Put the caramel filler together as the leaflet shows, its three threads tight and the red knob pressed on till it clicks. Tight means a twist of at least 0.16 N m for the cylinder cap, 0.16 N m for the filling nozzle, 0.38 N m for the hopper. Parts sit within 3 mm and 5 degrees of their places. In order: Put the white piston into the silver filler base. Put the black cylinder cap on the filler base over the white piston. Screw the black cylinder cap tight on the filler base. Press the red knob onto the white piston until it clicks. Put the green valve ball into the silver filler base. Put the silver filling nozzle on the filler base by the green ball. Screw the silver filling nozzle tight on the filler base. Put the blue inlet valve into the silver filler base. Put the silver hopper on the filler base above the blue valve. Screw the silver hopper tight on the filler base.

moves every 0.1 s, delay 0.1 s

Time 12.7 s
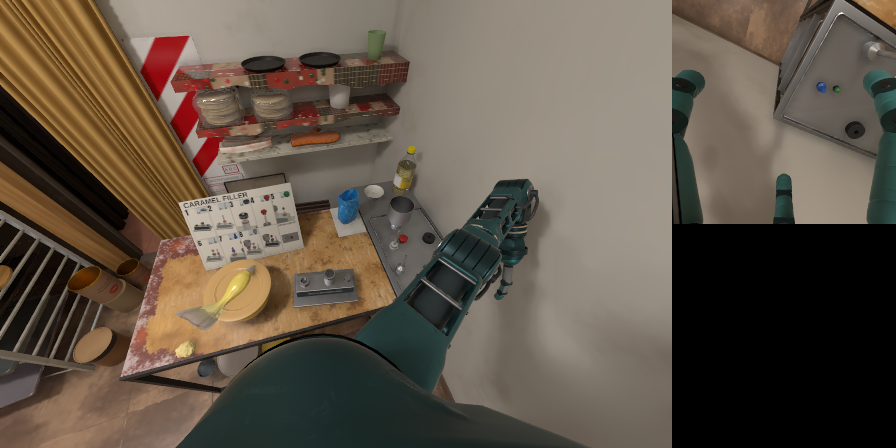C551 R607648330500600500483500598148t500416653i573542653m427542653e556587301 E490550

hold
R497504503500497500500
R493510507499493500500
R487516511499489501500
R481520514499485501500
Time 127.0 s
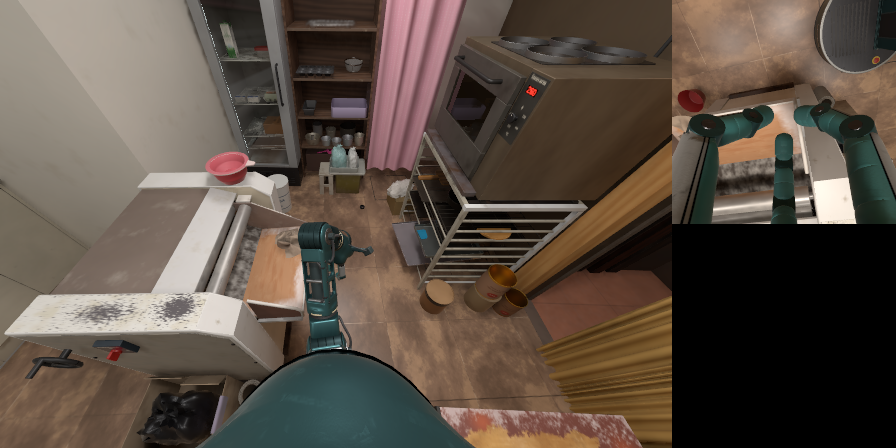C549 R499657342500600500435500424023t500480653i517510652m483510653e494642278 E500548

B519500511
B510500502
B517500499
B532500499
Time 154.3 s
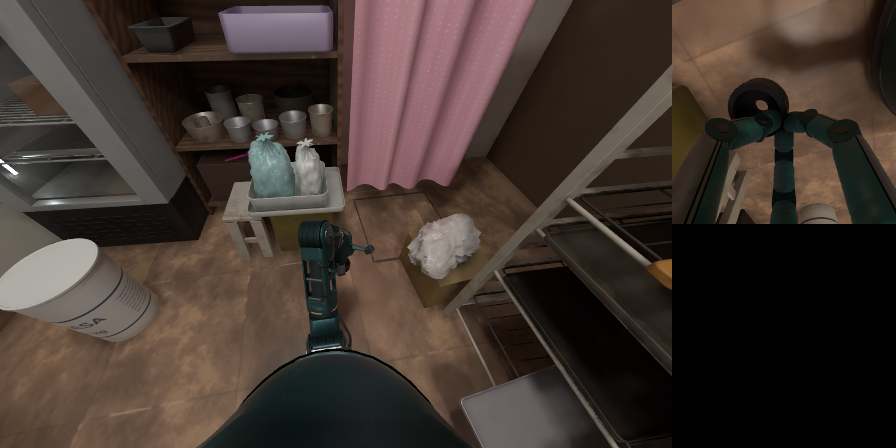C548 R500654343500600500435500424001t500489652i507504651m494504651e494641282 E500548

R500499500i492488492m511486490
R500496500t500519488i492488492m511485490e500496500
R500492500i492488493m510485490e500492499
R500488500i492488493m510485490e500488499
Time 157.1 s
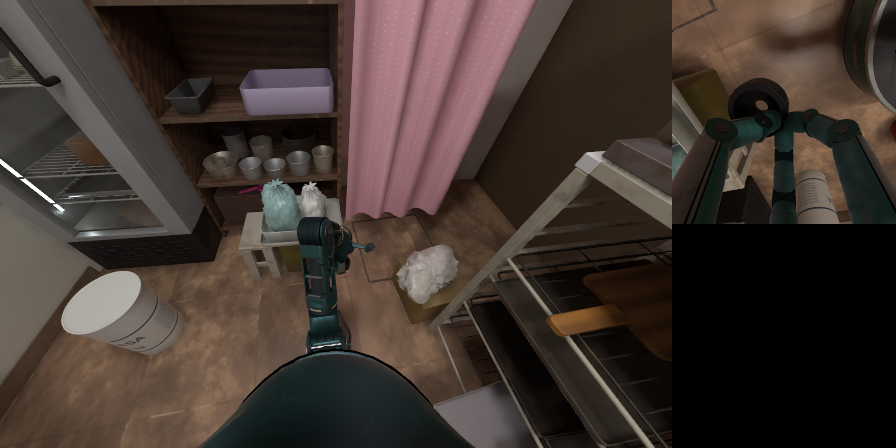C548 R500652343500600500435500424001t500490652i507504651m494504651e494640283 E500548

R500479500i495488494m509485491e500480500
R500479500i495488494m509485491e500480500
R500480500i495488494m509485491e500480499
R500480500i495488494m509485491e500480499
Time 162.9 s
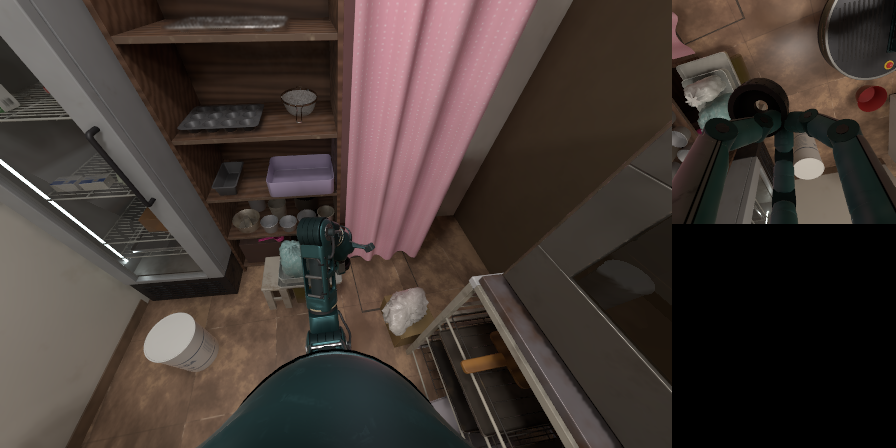C548 R500652343500600500435500424001t500490652i507504651m494504651e494641282 E500548

R500479500i495488495m509485491e500480500
R500479500i495488495m509485491e500480500
R500479500i495488495m509485491e500480500
R500479500i495488494m509485491e500480500
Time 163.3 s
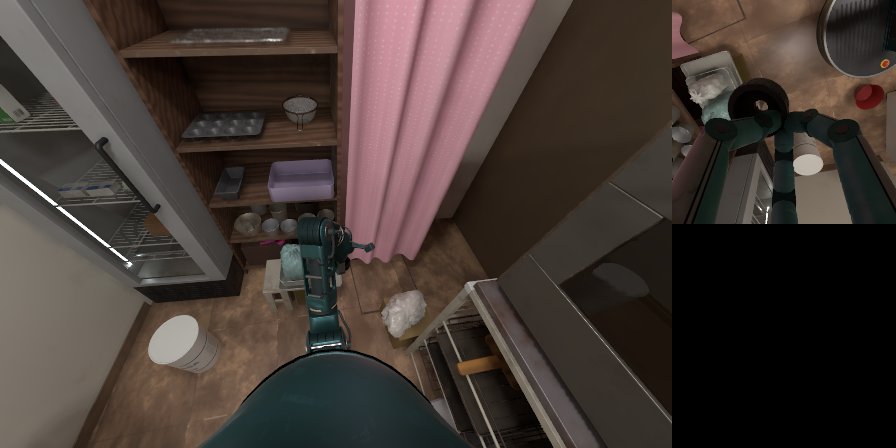C548 R500652343500600500435500424001t500490652i507504651m494504651e494642283 E500548

R500480500i495488494m509485491e500480500
R500481500i495488494m509485491e500480499
R500481500i495488494m509485491e500480499
R500479500i495488494m509485491e500479500
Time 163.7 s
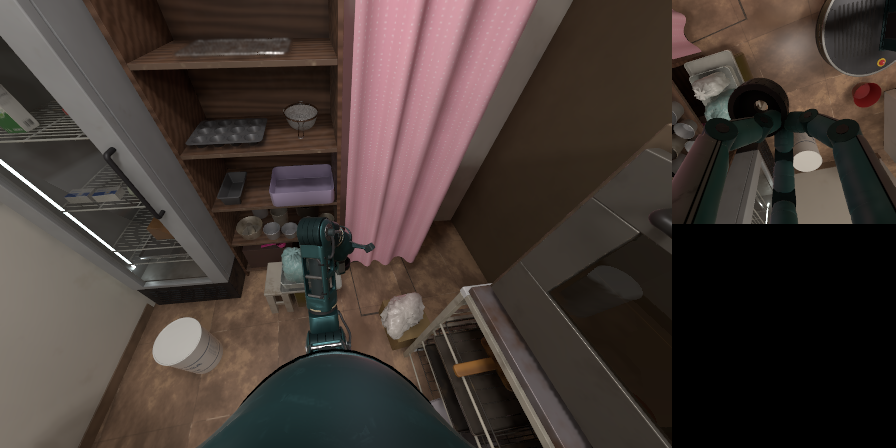C548 R500652343500600500435500424001t500490652i507504651m494504651e494641282 E500548

R500478500i495488494m509485491e500479500
R500478500i495488495m509485491e500479500
R500480500i495488495m509485491e500480499
R500481500i495488495m509485491e500480499
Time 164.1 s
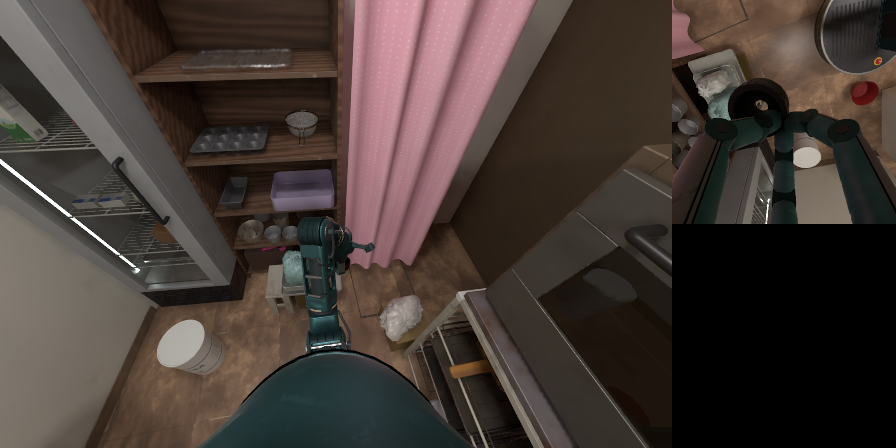C548 R500652343500600500435500424001t500490652i507504651m494504651e494641282 E500548

R500483500i495488494m509485491e501481497
R500486500i495488494m509485491e501482496
R500489499i495488494m509485491e501487497
R500492500i495488494m509485491e500493499
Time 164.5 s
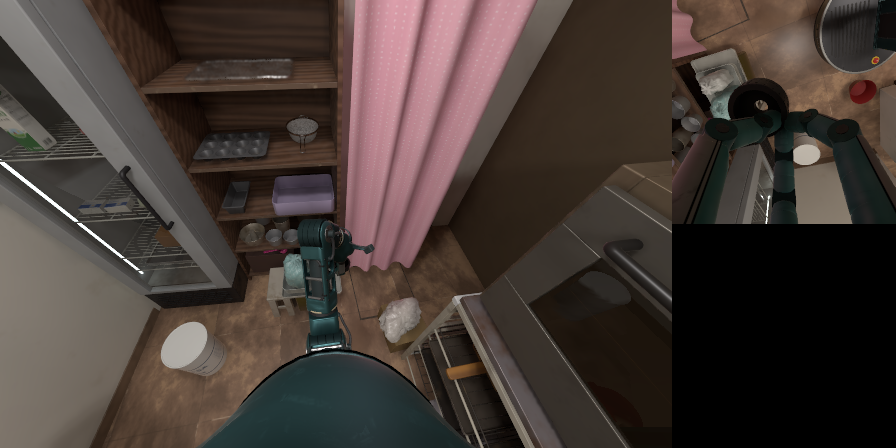C548 R500654343500600500435500424001t500490652i507504651m494504651e494642281 E500548

R500495500i495488494m509485491e500497501
Ri495488494m509485491
Ri495488495m509485491
Ri495488495m509485491
Ri495488495m509485491
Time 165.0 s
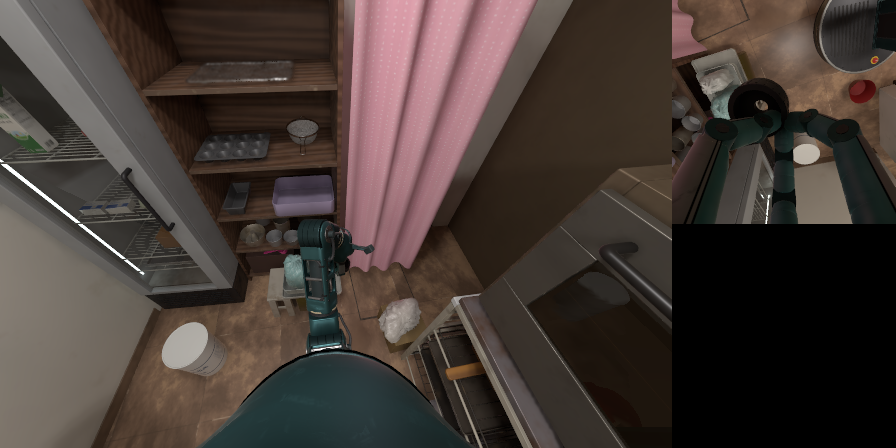C548 R500654343500600500435500424001t500490652i507504651m494504651e494641281 E500548

Ri495488494m509485491
Ri495488494m509485491 B499500500
Ri495488494m509485491 B495500500
Ri495488494m509485491 B488500500
Ri495488494m509485491 B481500501
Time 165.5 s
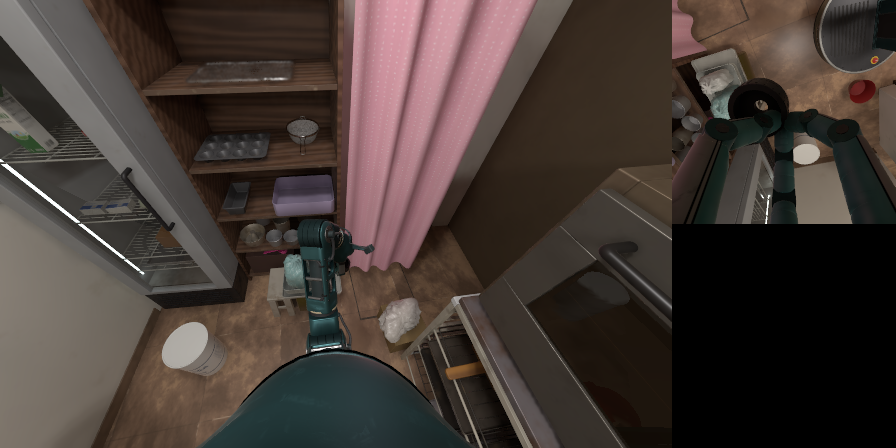C548 R500654342500600500435500424001t500490652i507504651m494504651e494641279 E500548

Ri495488494m509485491 B474500502
Ri495488495m509485491 B468500502
Ri495488495m509485491 B462500503
Ri495488495m509485491 B456500503
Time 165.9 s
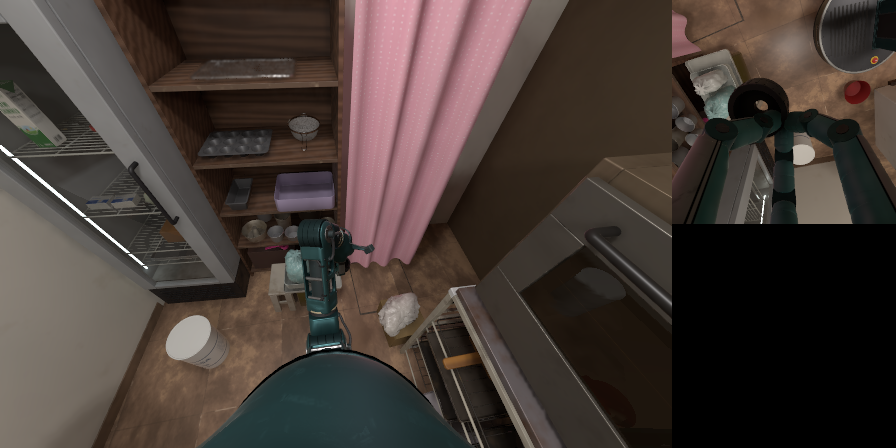C548 R500654342500600500435500424001t500490652i507504651m494504651e494641279 E500548

Ri495488494m509485491 B451500503
Ri495488494m509485491 B447500503
Ri495488494m509485491 B442500504
Ri495488494m509485491 B438500505
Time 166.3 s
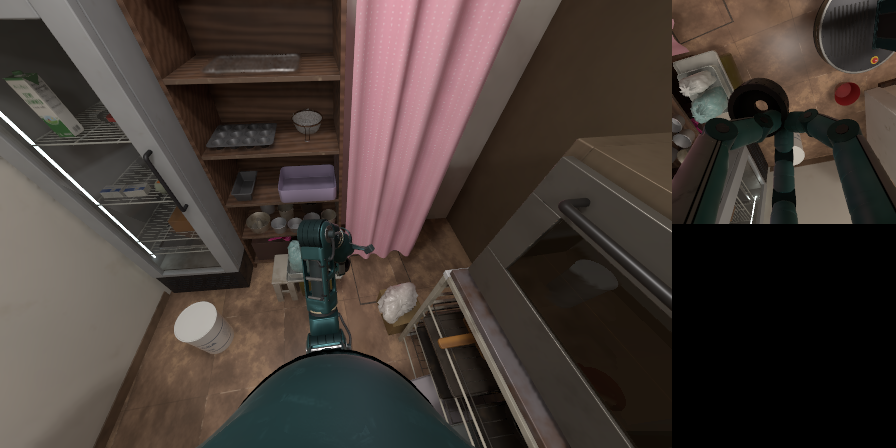C548 R500654342500600500435500424001t500490652i507504651m494504651e494641277 E500548

Ri495488494m509485491 B435500505
Ri495488494m509485491 B432500504
Ri495488495m509485491 B430500504
Ri495488495m509485491 B429499505
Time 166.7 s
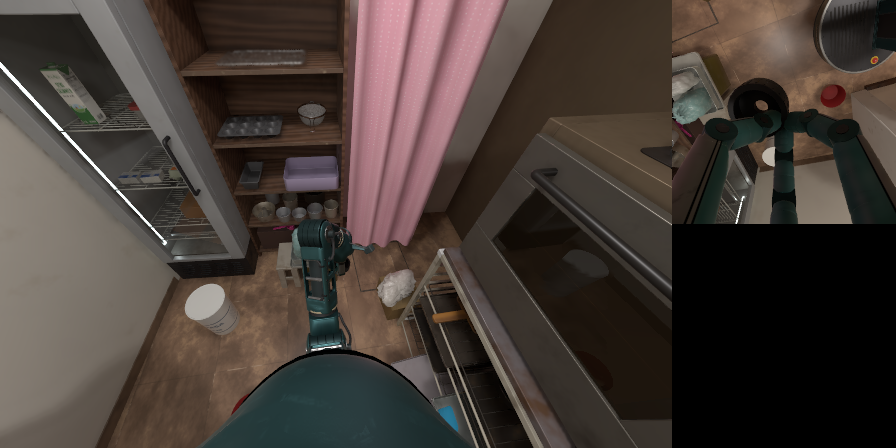C548 R500654342500600500435500424001t500490652i507504651m494504651e494641277 E500548

Ri495488495m509485491 B428499505
Ri495488494m509485491 B428500503
Ri495488494m509485491 B429500503
Ri495488494m509485491 B429500505
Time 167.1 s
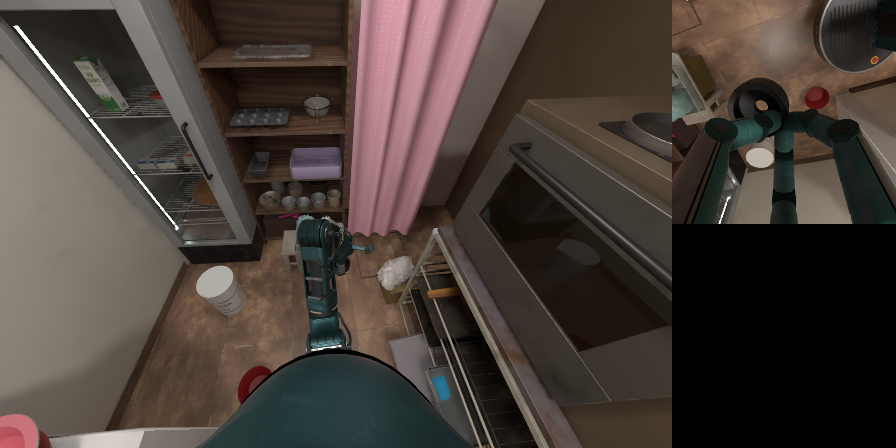C548 R500654343500600500435500424001t500490652i507504651m494504651e494641278 E500548

Ri495488494m509485491 B431499505
Ri495488494m509485491 B433500504
Ri495488495m509485491 B437500502
Ri495488495m509485491 B440500503
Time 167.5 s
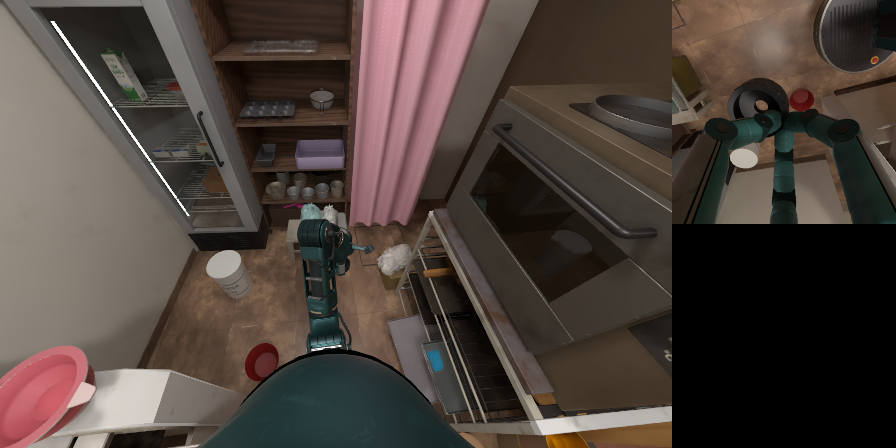C548 R500654343500600500435500424001t500490652i507504651m494504651e494641282 E500548

Ri495488495m509485491 B444500504
Ri495488494m509485491 B449500503
Ri495488494m509485491 B454500503
Ri495488494m509485491 B460500503
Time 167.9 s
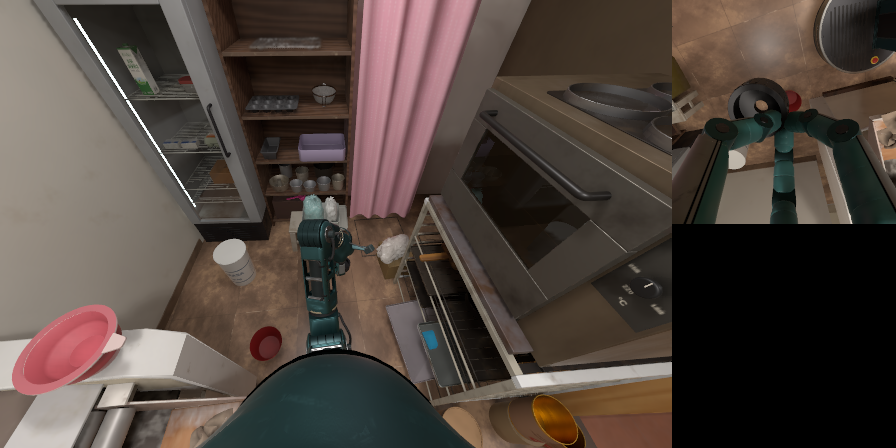C548 R500654343500600500435500424001t500490652i507504651m494504651e494641280 E500548

Ri495488494m509485491 B465500503
Ri495488494m509485491 B472500502
Ri495488494m509485491 B478500502
Ri495488495m509485491 B485500501
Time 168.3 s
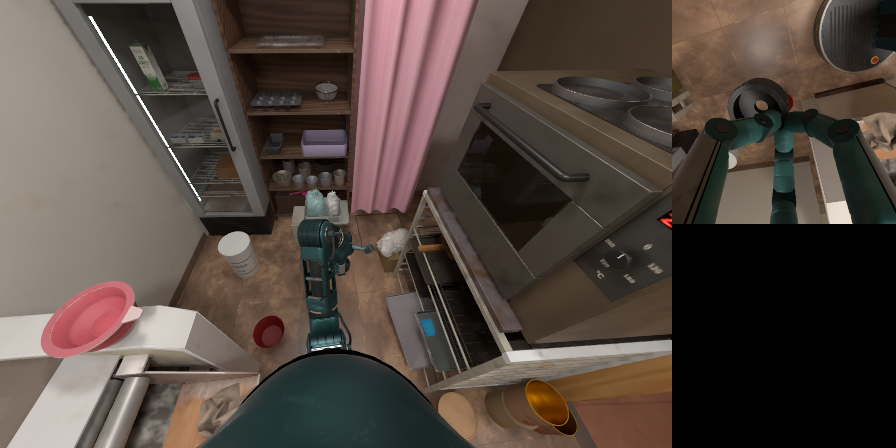C548 R500653343500600500435501424001t500490652i507504651m494504651e494641281 E500548

Ri495488495m509485491 B491500500
Ri495488495m509485491 B494500497
Ri495488494m509485491 B487500490
Ri495488494m509485491 B472500479
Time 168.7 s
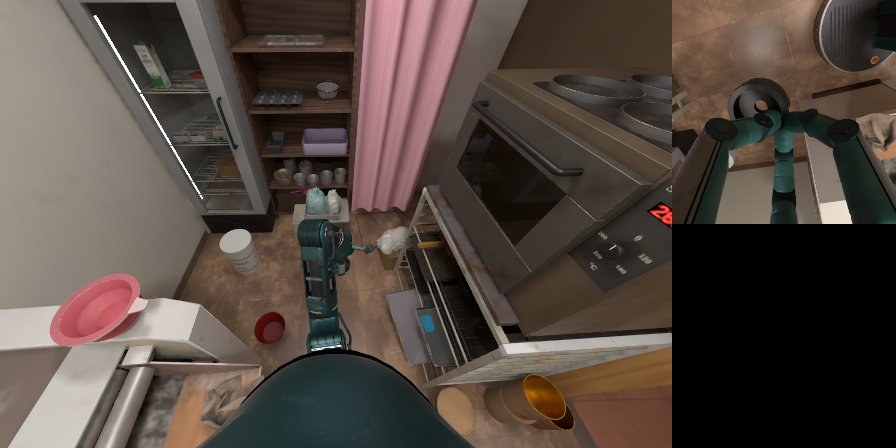C548 R500654342500600500435500424001t500490652i507504651m494504651e495641280 E500548

R501498497i495488494m509485491 B458501469
Ri495488494m509485491 B450501463
R502496492i495488494m509485491 B449501464
Ri495488495m509485491 B457501469
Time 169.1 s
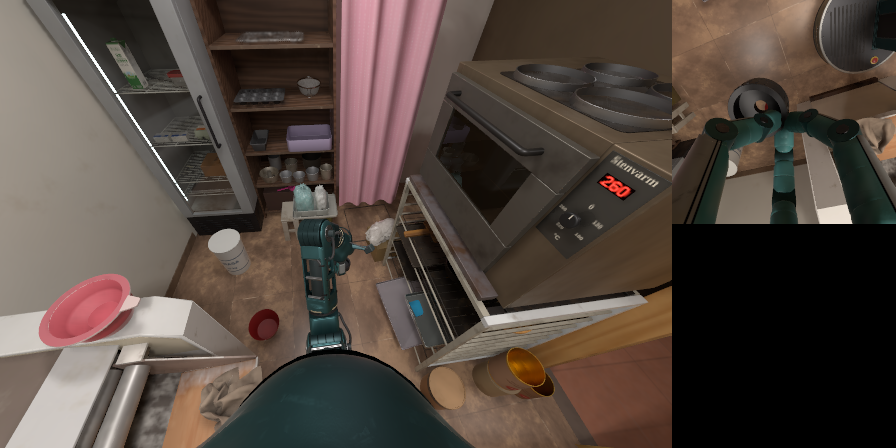C548 R500654343500600500435500424001t500490652i507504651m494504651e495641279 E500548

Ri495488495m509485491 B470501477
Ri495488495m509485491 B486500490
R498504508i495488494m509485491
Ri495488494m509485491
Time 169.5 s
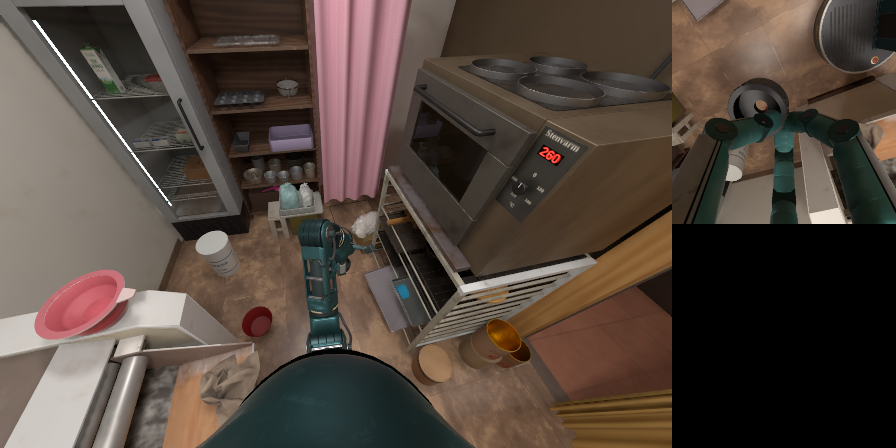C548 R500653343500600501435501424001t500490652i507504651m494504651e494641283 E500548

Ri495488494m509485491
R500498497i495488494m509485491
Ri495488494m509485491
Ri495488495m509485491
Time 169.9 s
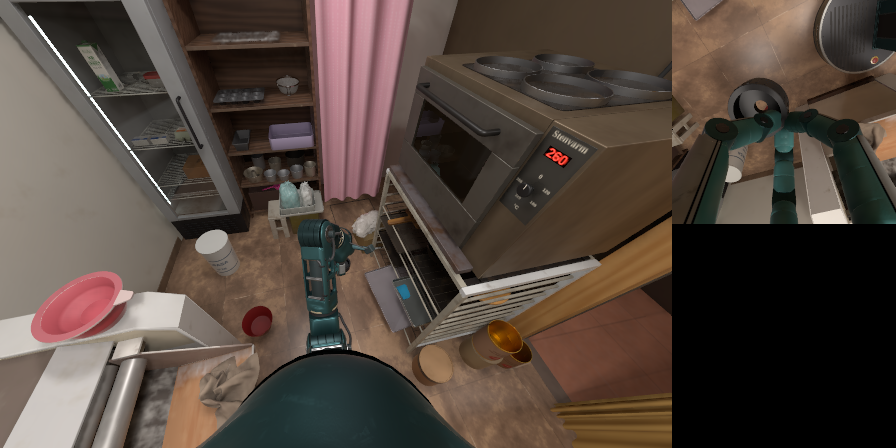C548 R500654343500600500435500424001t500490652i507504651m494504651e494641282 E500548

Ri495488495m509485491
Ri495488495m509485491
Ri495488494m509485491
Ri495488494m509485491 B499500500
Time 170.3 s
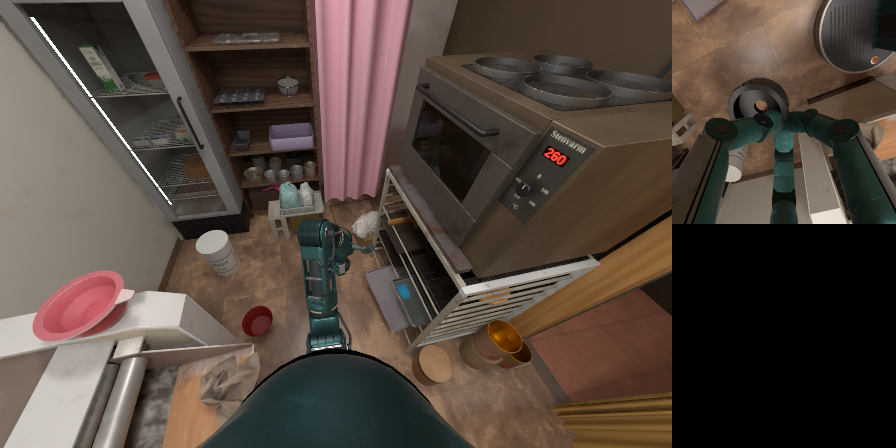C548 R500654342500600500435500424001t500490652i507504651m494504651e494641281 E500548

Ri495488494m509485491 B491500497
Ri495488494m509485491 B477500490
Ri495488494m509485491 B463501484
Ri495488494m509485491 B455501480
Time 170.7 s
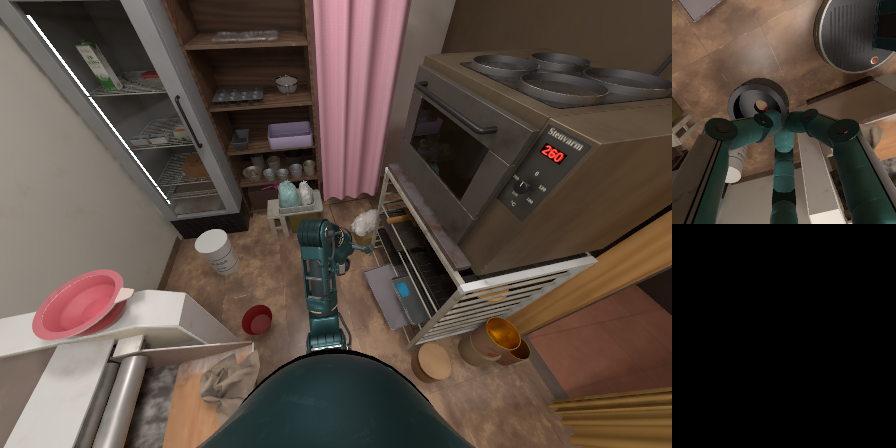C549 R500654342500600499435500424001t500490652i507504651m494504651e494641279 E500548

Ri495488495m509485491 B454501481
Ri495488495m509485491 B463501485
Ri495488495m509485491 B479500491
Ri495488494m509485491 B490500498
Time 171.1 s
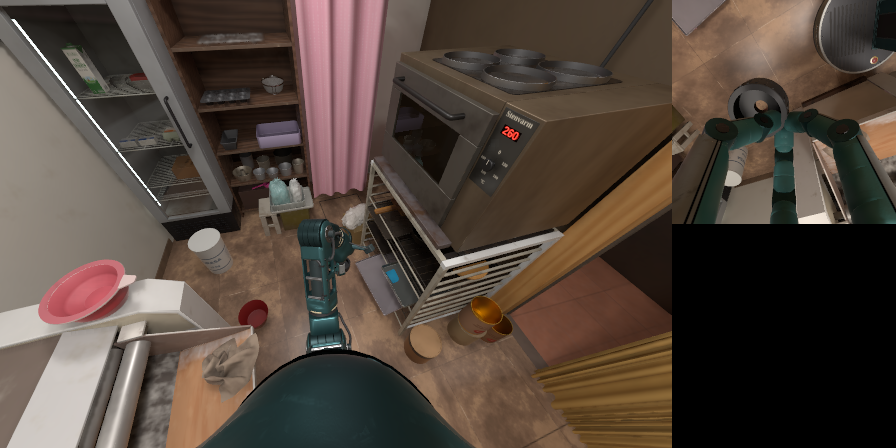C548 R500653344500600501435501424001t500490652i507504651m494504651e494642285 E500548

Ri495488494m509485491 B486500501
Ri495488494m509485491 B471500501
Ri495488494m509485491 B457500501
Ri495488494m509485491 B448500501
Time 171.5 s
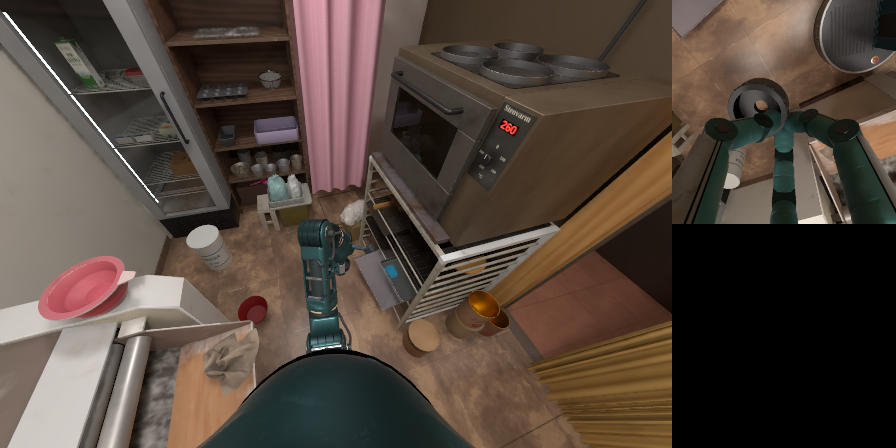C549 R500655340500600498435499424001t500490652i507504651m494504651e494641273 E500548

Ri495488495m509485491 B445500501
Ri495488495m509485491 B447500500
Ri495488495m509485491 B456500500
Ri495488494m509485491 B469500500
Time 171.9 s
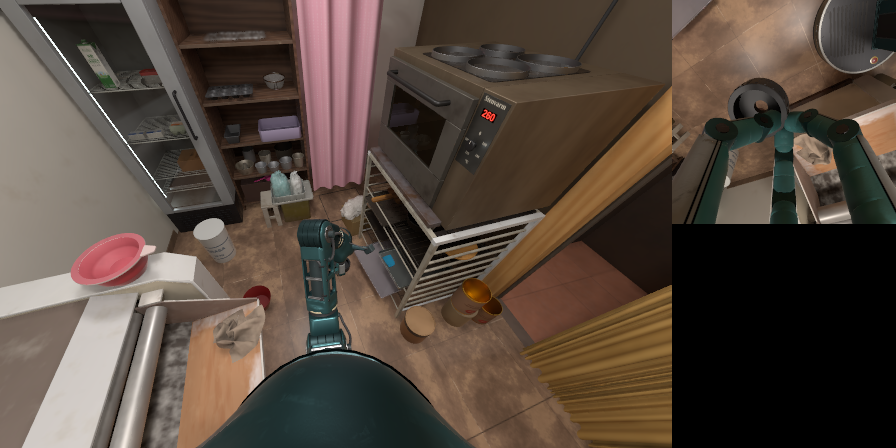C548 R500653344500600501435501424001t500490652i507504651m494504651e494642284 E500548

Ri495488494m509485491 B485500501
Ri495488494m509485491 B492500503
Ri495488494m509485491 B486500509
Ri495488494m509485491 B472500517
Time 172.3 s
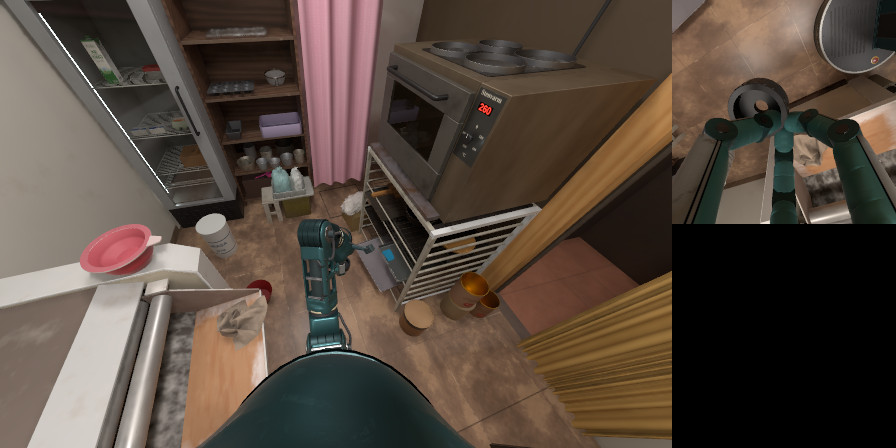C549 R500654342500600500435500424001t500490652i507504651m494504651e494641279 E500548

Ri495488495m509485491 B459499524
R499496492i495488495m509485491 B449499530
R499497494i495488495m509485491 B442498533
Ri495488494m509485491 B439498535
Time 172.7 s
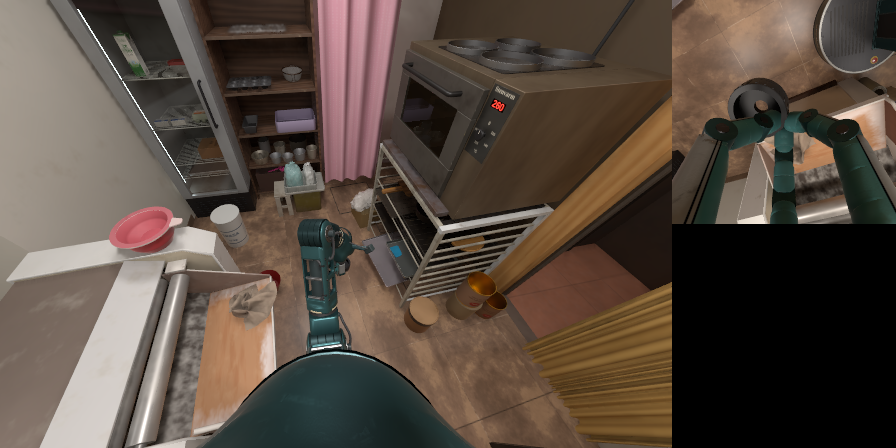C548 R500654343500600500435500424001t500490652i507504651m494504651e494641278 E500548

Ri495488494m509485491 B440498534
Ri495488494m509485491 B444498532
Ri495488494m509485491 B451499529
Ri495488495m509485491 B460499523
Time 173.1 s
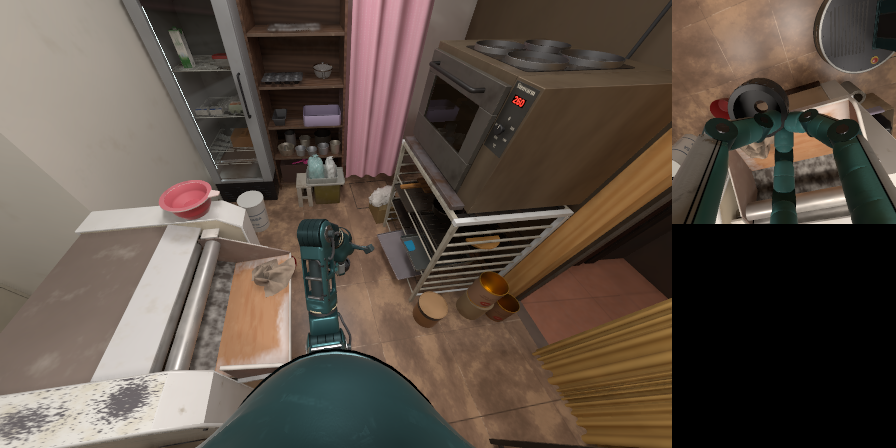C548 R500653343500600500435500424001t500490652i507504651m494504651e494641280 E500548

Ri495488495m509485491 B472499516
Ri495488495m509485491 B485500508
R501502505i495488494m509485491 B495500501
Ri495488494m509485491 B496500499
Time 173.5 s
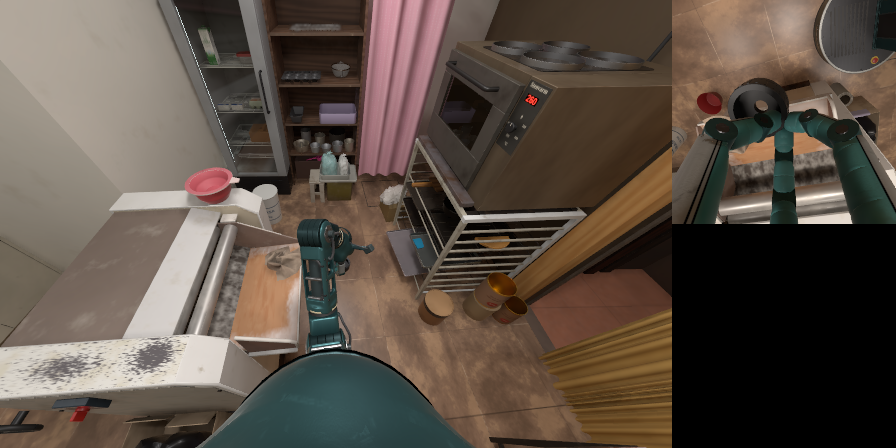C548 R500653343501600501435501424001t500490652i507504651m494504651e494641283 E500548

Ri495488494m509485491 B490500499
Ri495488494m509485491 B484500500
Ri495488494m509485491 B478500500
Ri495488495m509485491 B473500500
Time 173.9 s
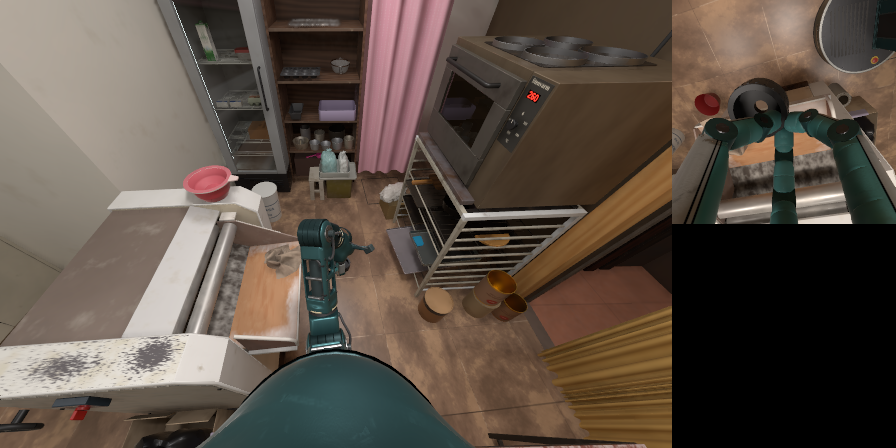C548 R500654342500600500435500424001t500490652i507504651m494504651e494641279 E500548

Ri495488495m509485491 B468500500
Ri495488495m509485491 B464500500
Ri495488494m509485491 B459500500
Ri495488494m509485491 B454500500
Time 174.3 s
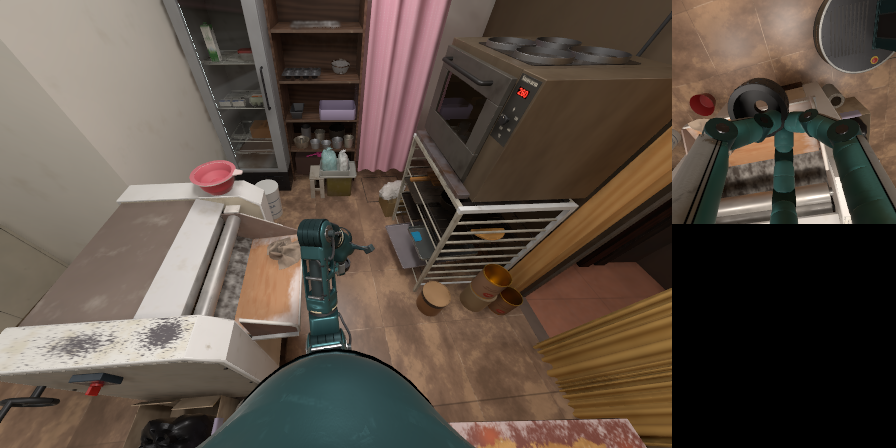C548 R500654342500600500435500424001t500490652i507504651m494504651e494641279 E500548

Ri495488494m509485491 B450500500
Ri495488494m509485491 B446500500
Ri495488494m509485491 B443500500
Ri495488495m509485491 B440500499
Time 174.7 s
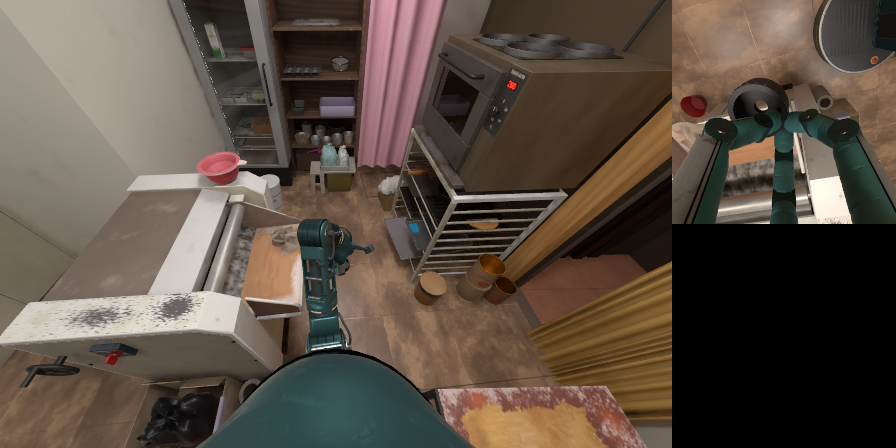C548 R500654343500600500435500424001t500490652i507504651m494504651e494641279 E500548

Ri495488495m509485491 B437500499
Ri495488495m509485491 B434500500
Ri495488494m509485491 B431500500
Ri495488494m509485491 B429500500
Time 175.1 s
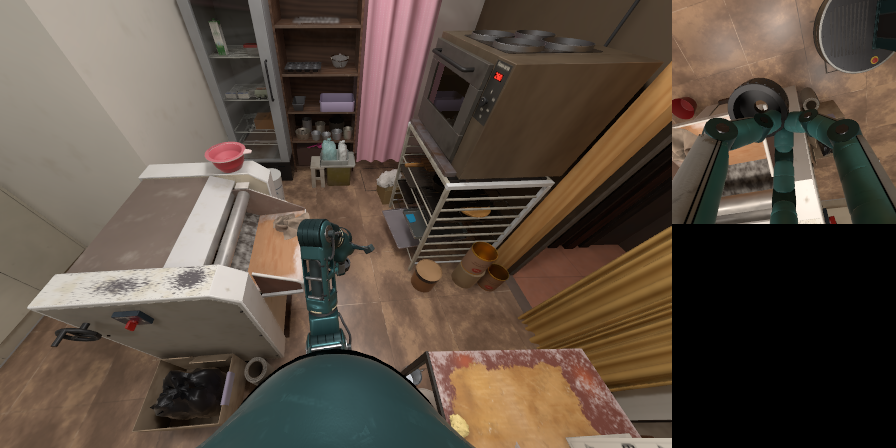C548 R500654342500600500435500424001t500490652i507504651m494504651e494641277 E500548

Ri495488494m509485491 B429500500
Ri495488494m509485491 B428500500
Ri495488495m509485491 B426500500
Ri495488495m509485491 B426500499
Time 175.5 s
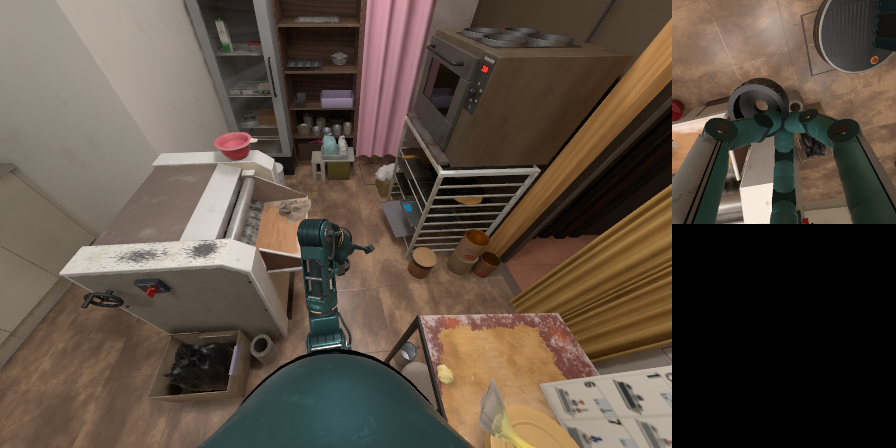C548 R500654343500600500435500424001t500490652i507504651m494504651e494641277 E500548

Ri495488495m509485491 B426500499
Ri495488494m509485491 B427500500
Ri495488494m509485491 B428500500
Ri495488494m509485491 B429500500
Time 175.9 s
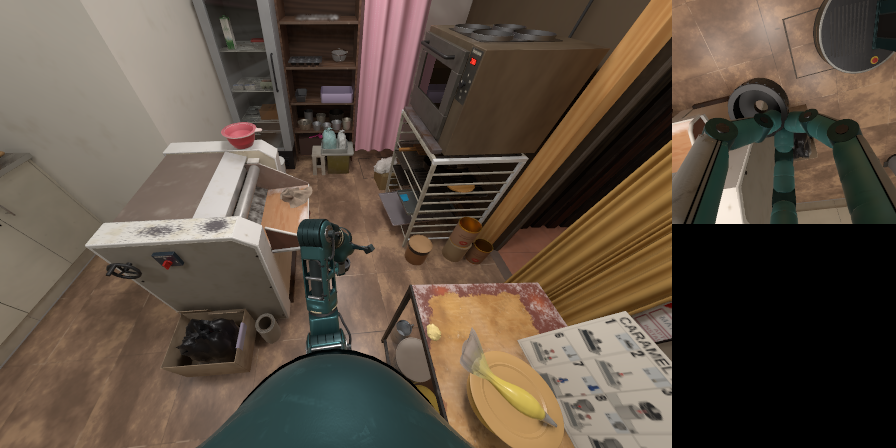C548 R500653343500600500435500424001t500490652i507504651m494504651e494641282 E500548

Ri495488494m509485491 B430500500
Ri495488494m509485491 B432500500
Ri495488495m509485491 B435500500
Ri495488495m509485491 B438500500
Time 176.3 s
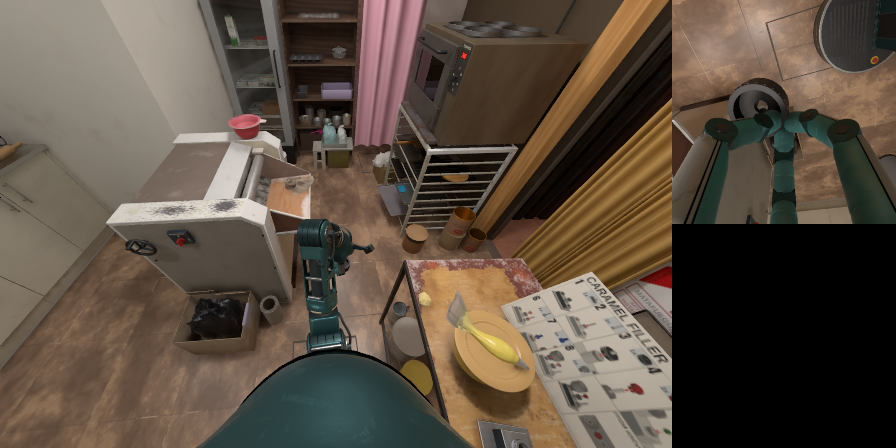C548 R500654343500600500435500424001t500490652i507504651m494504651e494641278 E500548

Ri495488495m509485491 B441500499
Ri495488494m509485491 B444500499
Ri495488494m509485491 B448500500
Ri495488494m509485491 B452500500
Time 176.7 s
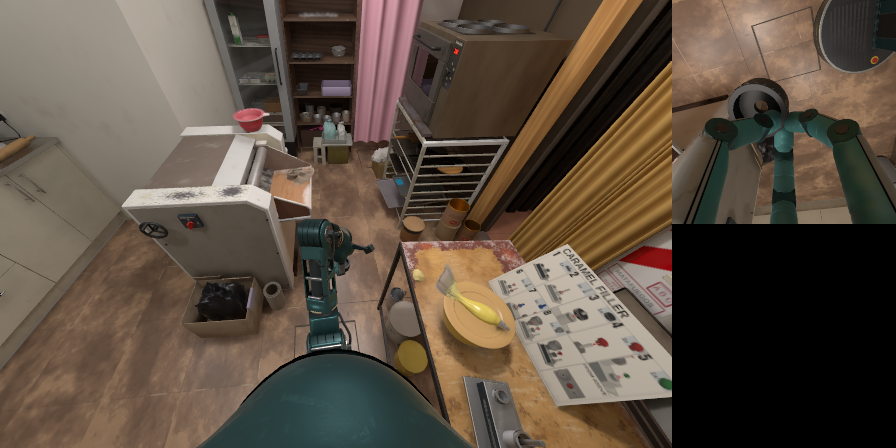C548 R500654343500600500435500424001t500490652i507504651m494504651e494641279 E500548

Ri495488494m509485491 B457500500
Ri495488495m509485491 B461500500
Ri495488495m509485491 B466500500
Ri495488495m509485491 B470500500
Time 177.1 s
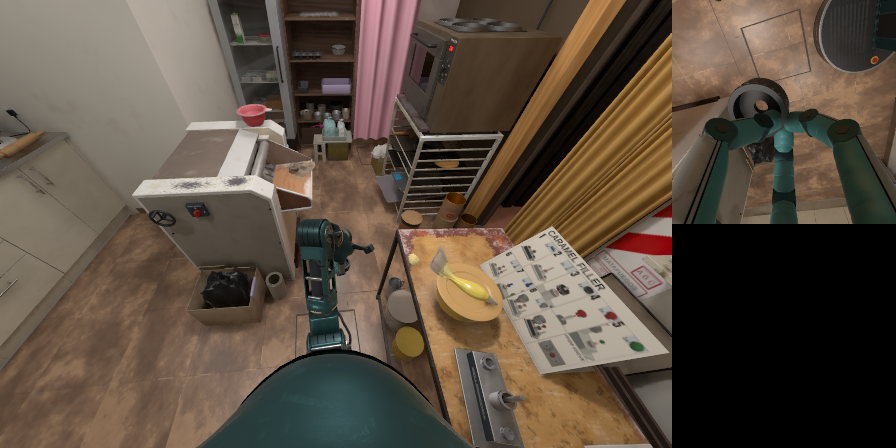C548 R500653343500600500435500424001t500490652i507504651m494504651e494641280 E500548

Ri495488494m509485491 B475500500
Ri495488494m509485491 B481500500
Ri495488494m509485491 B486500500
Ri495488494m509485491 B491500500
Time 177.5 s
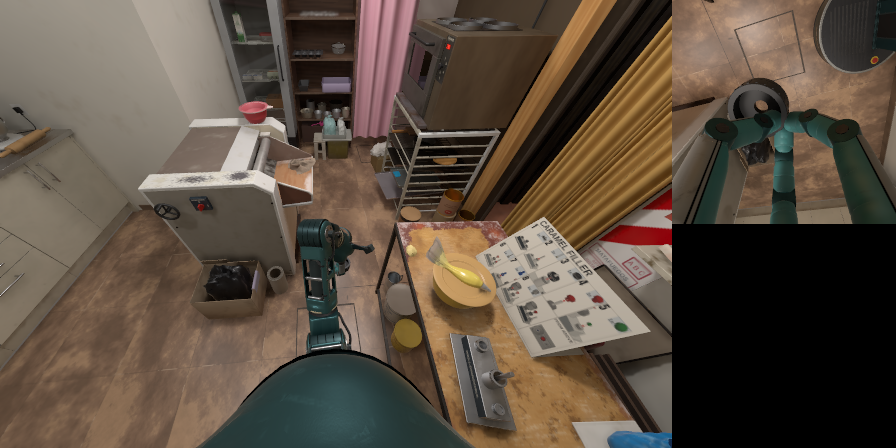C548 R500653343500600500435500424001t500490652i507504651m494504651e494641282 E500548

Ri495488494m509485491
Ri495488495m509485491 B500500497
Ri495488495m509485491 B501500492
Ri495488495m509485491 B500500485
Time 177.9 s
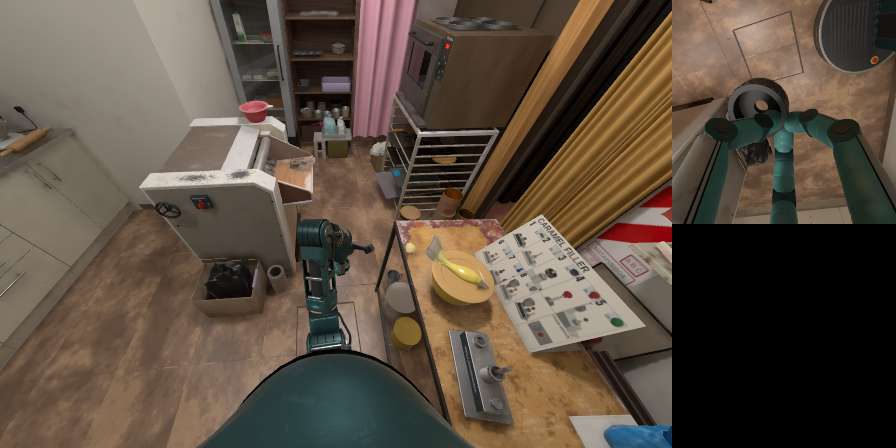C548 R500654343500600500435500424001t500490652i507504651m494504651e495641282 E500548

Ri495488494m509485491 B500500478
Ri495488494m509485491 B500500472
R501500499i495488494m509485491 B500500467
R501500500i495488494m509485491 B500500462
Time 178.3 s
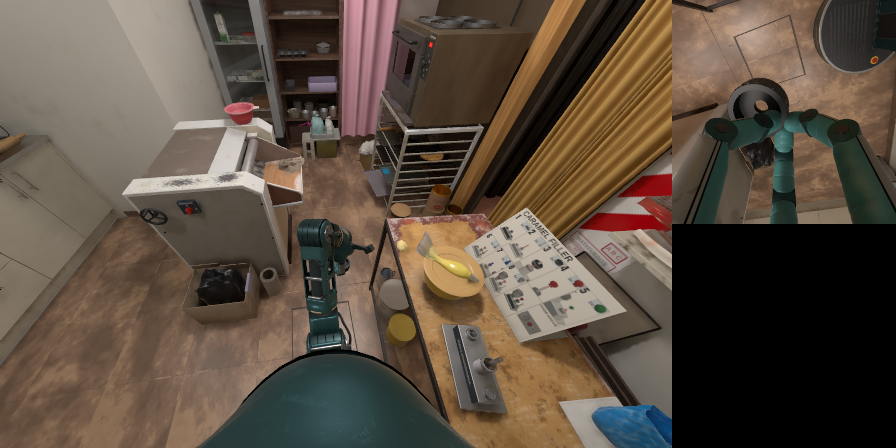C548 R500654343500600500435500424001t500490652i507504651m494504651e495641282 E500548

Ri495488495m509485491 B500500456
Ri495488495m509485491 B500500451
R501500500i495488495m509485491 B500500446
Ri495488494m509485491 B500500442
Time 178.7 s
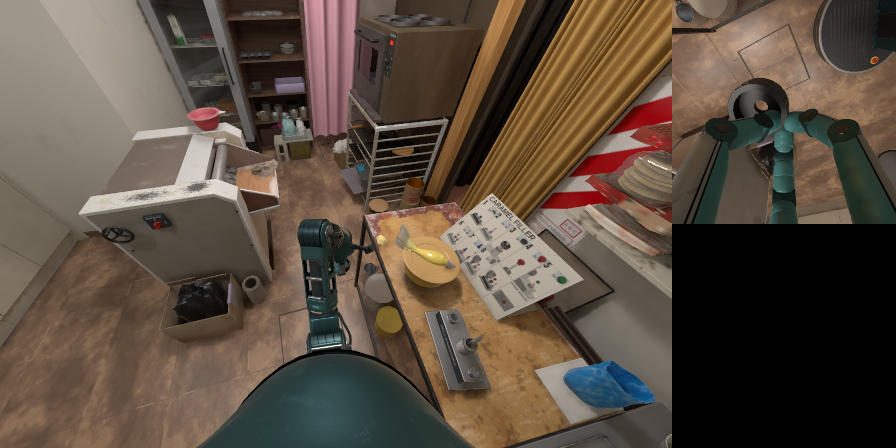C548 R500654342500600500435500424001t500490652i507504651m494504651e496641281 E500548

Ri495488494m509485491 B500500437
Ri495488494m509485491 B500500433
Ri495488494m509485491 B500500429
Ri495488495m509485491 B500500427
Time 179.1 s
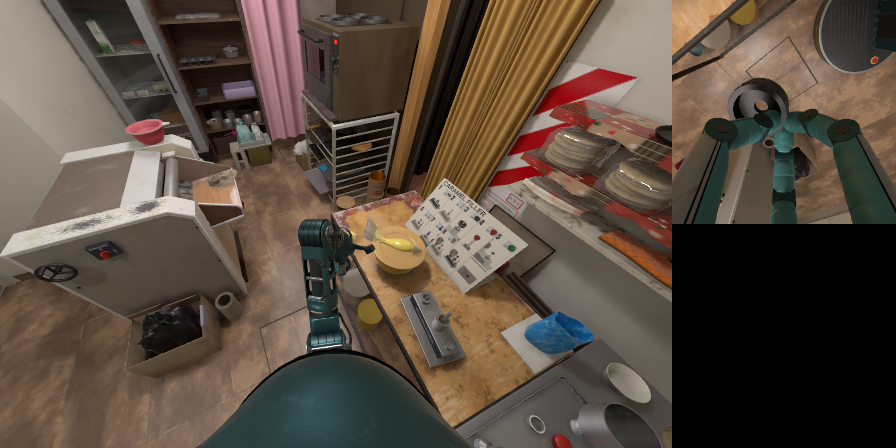C548 R500654343500600500435500424001t500490652i507504651m494504651e495641281 E500548

Ri495488495m509485491 B500500424
Ri495488495m509485491 B500500421
Ri495488494m509485491 B500500419
Ri495488494m509485491 B500500417
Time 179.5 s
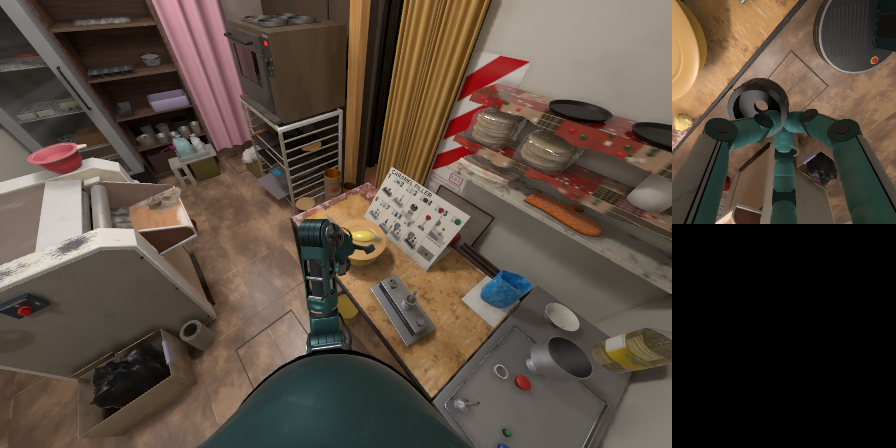C548 R500654343500600500435500424001t500490652i507504651m494504651e496641282 E500548

Ri495488494m509485491 B500500416
R501499500i495488495m509485491 B500500415
Ri495488495m509485491 B500500415
Ri495488495m509485491 B500500415
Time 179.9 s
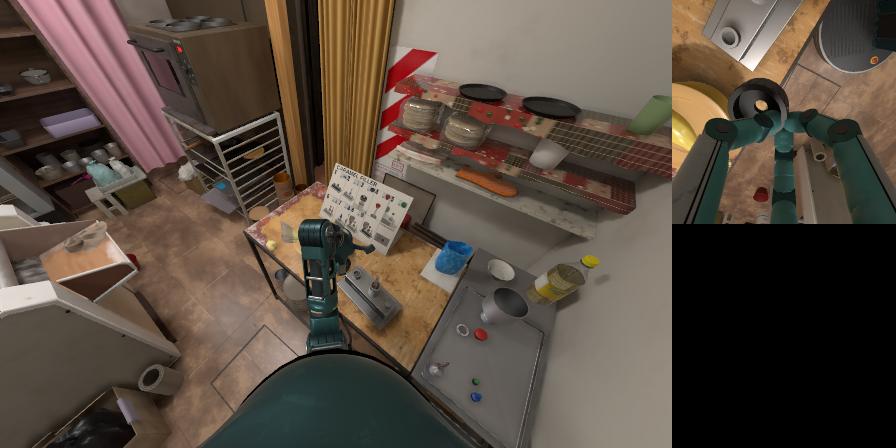C548 R500654343500600500435500424001t500490652i507504651m494504651e497641282 E500548

Ri495488494m509485491 B500500416
Ri495488494m509485491 B500500417
Ri495488494m509485491 B500500418
Ri495488495m509485491 B500500420
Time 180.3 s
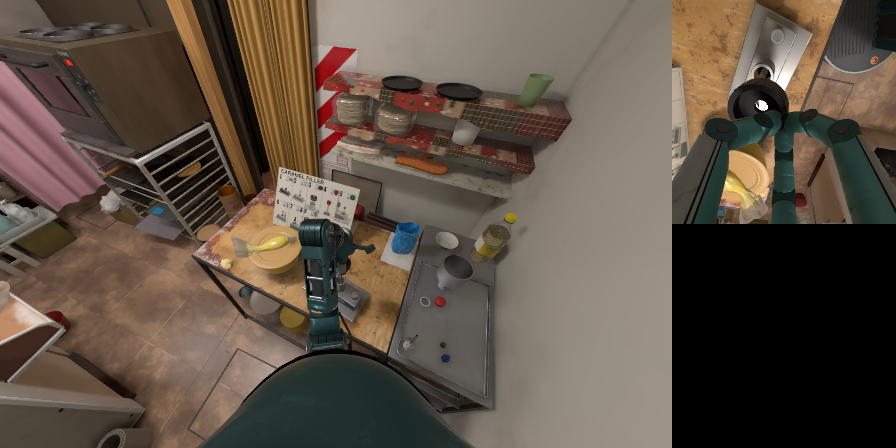C548 R500653343500600500435500424000t500490652i507504651m494504651e496641282 E500548

Ri495488495m509485491 B500500422
Ri495488495m509485491 B500500425
Ri495488494m509485491 B500500429
R499500500i495488494m509485491 B500500433
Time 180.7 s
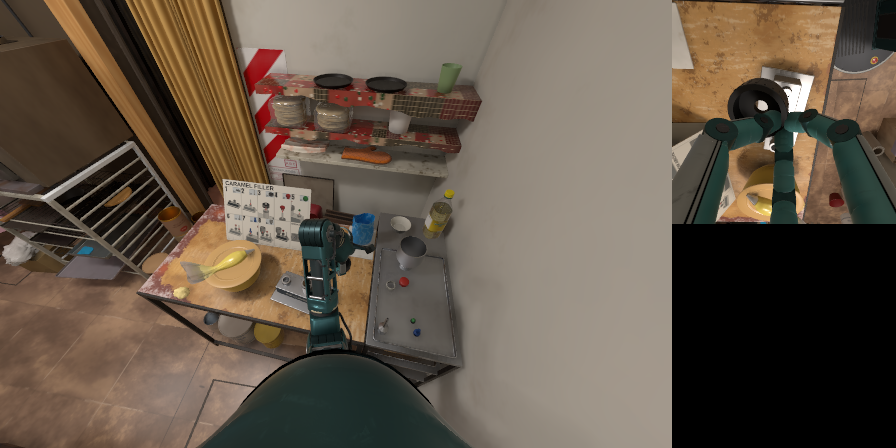C548 R500654343500600500435500424000t500490652i507504651m494504651e496641282 E500548

Ri495488494m509485491 B500500437
Ri495488495m509485491 B500500440
Ri495488495m509485491 B500500445
Ri495488495m509485491 B500500450
